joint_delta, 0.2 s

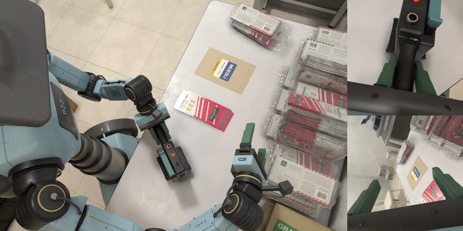R joints 38 37 -4 96 -98 72 26, 570 -265 284, 59 71 -37, 20 -58 -79, 95. L joints 16 -3 -38 116 36 -94 149, 327 -104 89, 6 -68 -73, -100 -9 0, 32. Torso joints 230. Camera 363 -384 999, 3 36 -93, 93 -35 -10

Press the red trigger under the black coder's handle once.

R500500500501500500500500 L495503506501509509494468
